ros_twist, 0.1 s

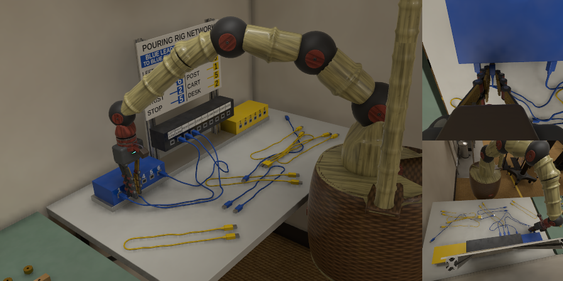R 743 187 63, -2 0 -100, -26 -97 0, 14. Base. Camera -65 1212 864, 40 -80 -44, -90 -42 -6

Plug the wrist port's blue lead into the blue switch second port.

twist: {linear: {x: 0.013, y: -0.005, z: -0.001}, angular: {x: 0.00, y: 0.00, z: 0.00}}
gripper: {position: 0.008}
cmd_vel: {linear: {x: 0.000, y: 0.000}, angular: {z: 0.00}}
